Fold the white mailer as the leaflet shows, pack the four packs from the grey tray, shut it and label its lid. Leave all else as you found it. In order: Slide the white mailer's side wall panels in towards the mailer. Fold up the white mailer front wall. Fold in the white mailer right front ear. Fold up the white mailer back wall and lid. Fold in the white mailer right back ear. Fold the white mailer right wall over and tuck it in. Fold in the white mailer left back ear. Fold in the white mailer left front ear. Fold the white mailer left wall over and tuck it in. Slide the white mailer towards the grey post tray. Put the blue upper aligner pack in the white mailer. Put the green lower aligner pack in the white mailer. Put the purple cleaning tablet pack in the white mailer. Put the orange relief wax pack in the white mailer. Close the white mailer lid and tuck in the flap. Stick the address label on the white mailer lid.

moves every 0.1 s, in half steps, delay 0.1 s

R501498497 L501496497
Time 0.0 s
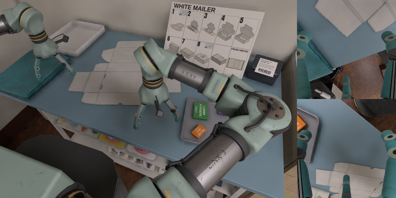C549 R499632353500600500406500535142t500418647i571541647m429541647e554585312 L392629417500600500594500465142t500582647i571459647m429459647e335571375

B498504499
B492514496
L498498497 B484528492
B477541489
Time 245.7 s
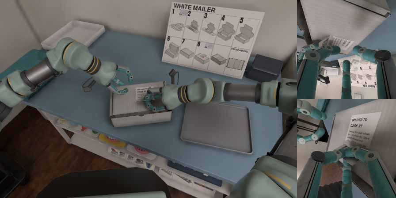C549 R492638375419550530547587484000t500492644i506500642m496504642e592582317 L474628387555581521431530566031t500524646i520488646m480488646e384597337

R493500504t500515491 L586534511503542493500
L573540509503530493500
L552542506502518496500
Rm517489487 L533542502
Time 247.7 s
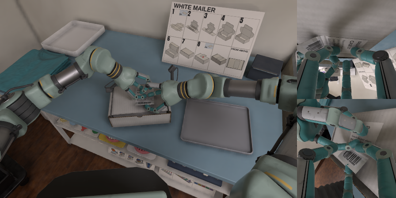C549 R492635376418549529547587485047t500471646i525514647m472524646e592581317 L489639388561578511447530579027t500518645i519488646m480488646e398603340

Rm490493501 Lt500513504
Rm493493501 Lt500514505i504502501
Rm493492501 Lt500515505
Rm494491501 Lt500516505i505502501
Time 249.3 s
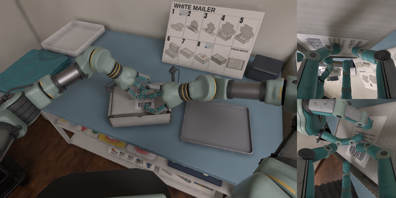C549 R492634372418549529547587485044t500470646i526515646m474515646e593580316 L490639388561578511448530580028t500521645i519489646m480488646e398603340

hold
R497498499 Li506499502
Lt500520506
Li506499503
hold
L495520503
hold
R498500501
hold
hold
R498500501
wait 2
R522486497 L496518501t500519505
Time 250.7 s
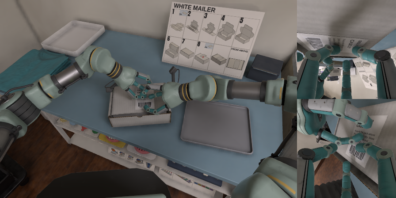C549 R492634372418549529547587485044t500470646i526515646m474515646e593580316 L490639388561578511448530580029t500522646i520489647m480488646e398603340

R546474494t500499500i501501500m499501500 L495512496i506498502
R570462494499498498500 L495502489498502501500
R583456496498496497500t500495500i504502500m496502500 L497490481498506501500i507498502
R595456502497490495500t500496500e536496445 L498484468498508501500
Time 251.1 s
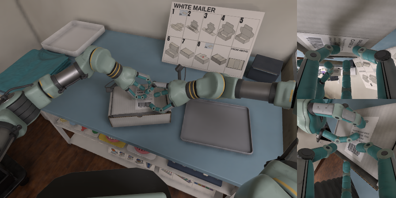C549 R499630371418550529547587485046t500469646i527516646m473516646e597580311 L490638388561578510448530580032t500524647i522488648m480488646e398603340

R603454507496486493500t500496500i504502500m497502500 L498484456498508501500t500514503i503499500
R608454508495484492500t500496500i504502500m496502500 L497488445t500509502i496501499
R611454509495482492500t500496500i504502500m496502500 L498494439t500501500i495501498
R611456509492482491500t500494500i505503500m495503500 L499504448t500496499i495501498
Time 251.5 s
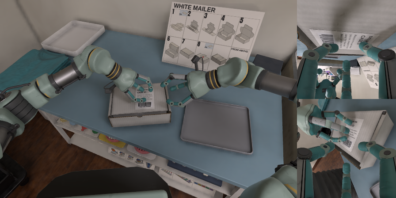C549 R515624373418553522552584486057t500463647i532518647m469518646e602579303 L490636382561579508451530582043t500538650i524487648m480488646e396602339

R606460509493482493500t500496500 L501514461t500491498i497501499
R578470506494488494500 L502522477t500489497
R545480504 L500526488t500490497
L498522494t500493498
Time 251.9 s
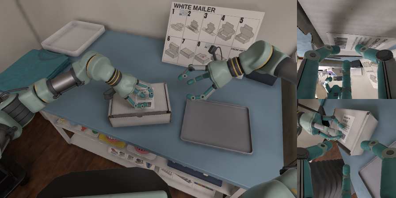C549 R531619374419557514556582488066t500459647i535520647m465520646e604577300 L490638376561579508451530582033t500527647i520489647m480488646e393604338

hold
Lt500501501i499501500m501501500
Lt500499500i496503498m505503498
Lt500498499i493505497m508505497
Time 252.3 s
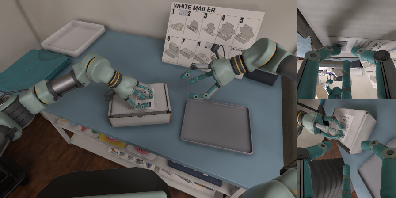C549 R532618374419557513556582488066t500459647i536521647m465520646e604577300 L490639376562578508451530582027t500520645i518488646m480489646e393605338

Lt500499500i496503498m506503498
Lt500507503i505498502m496498502
Lt500509505
Lt500511505
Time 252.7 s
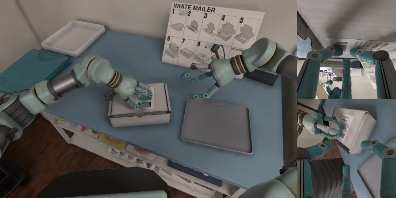C549 R532618374419557513556582488066t500459647i536521647m465520646e604577300 L490640376561578508451530582022t500517644i516491645m482490646e393606338

Lt500511505i505497502
Lt500511504i505498502
R499498498 Lt500512504i505498502
Lt500513505i505498502
R498498497 Lt500514505
Lt500515505i506498502
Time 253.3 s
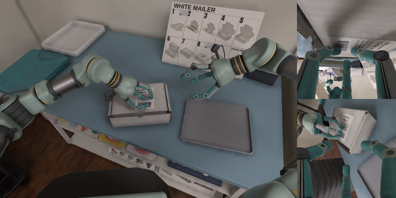C549 R532618374419557513556582488066t500459647i536521647m465520646e604577300 L490639376562578508451530582026t500519645i518489646m480489647e393606338

hold
Lt500515505
Lt500516505
L497496499t500517505i505498502
L496466501i505499502
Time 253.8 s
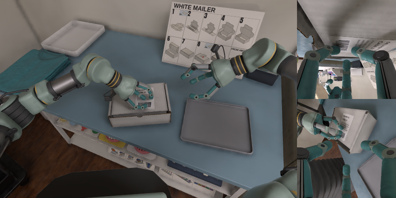C549 R532618374419557513556582488066t500459647i536521647m465520646e604577300 L490639376562578508451530582028t500520646i520488647m480489647e393605338

L481442496t500521504i508497501m497498500
L456428491t500517502i502499500
L425432480t500502498i502498499m495497500
L400444472t500492497i500499499
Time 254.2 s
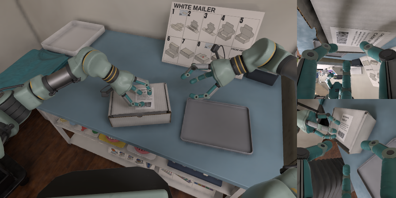C549 R532619374419557513556582487066t500459647i536521647m465520646e604577300 L487632376561579507451530582048t500540650i526486648m478487647e391602339

L384458469t500494497i503498499m494497500
L378468468
L379470469t500503500i506497500m494496500
L379472469t500503500
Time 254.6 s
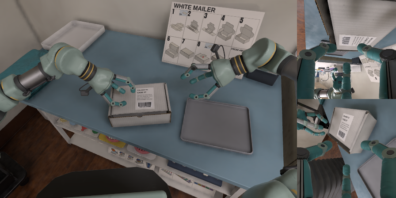C549 R532618374419557513556582488066t500459647i536521647m465520646e604577300 L468625371561579508451530582051t500534647i529484647m471484647e373598332

L379472469t500506500i506496500m494496500
L378472468
L377474466t500506500i505497500m494497500
L377476466t500505500i505497500
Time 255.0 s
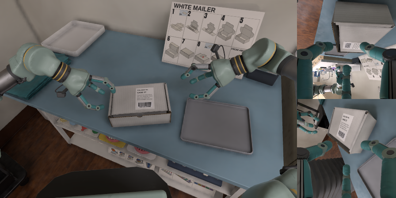C549 R532619374419557513556582487066t500459647i536521647m465520646e604577300 L452622367561579508451530582063t500540647i534480647m466480647e362596326

L398478472m497498500
L432486480
hold
L489496495
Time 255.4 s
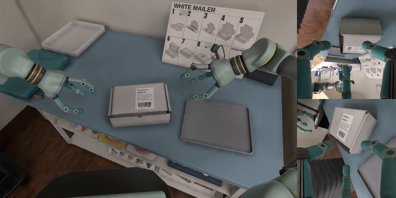C549 R532618374419557513556582488066t500459647i536521647m465520646e604577300 L437619363561579508451530582072t500544647i538478647m462478647e350594316

hold
hold
hold
hold
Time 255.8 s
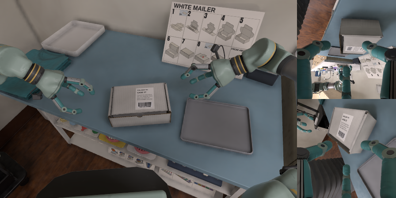C549 R532619374419557513556582487066t500459647i536521647m465520646e604577300 L437619363561579507451530582072t500544647i538478647m462478647e349593315

hold
hold
hold
hold
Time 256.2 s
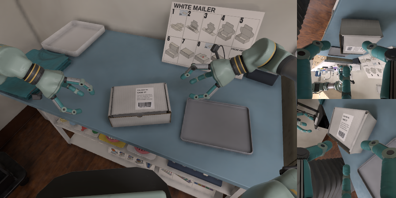C549 R532619374419557513556582488066t500459647i536521647m465520646e604577300 L437619363561579507451530582072t500544647i538478647m462478647e349593315

hold
hold
hold
hold
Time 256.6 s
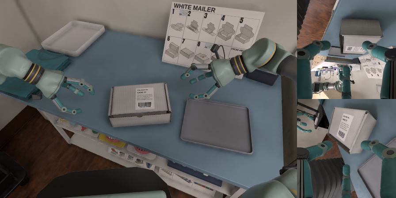C549 R532619374419557513556582488066t500459647i536521647m465520646e604577300 L437619363561579507451530582072t500544647i538478647m462478647e349593315

done
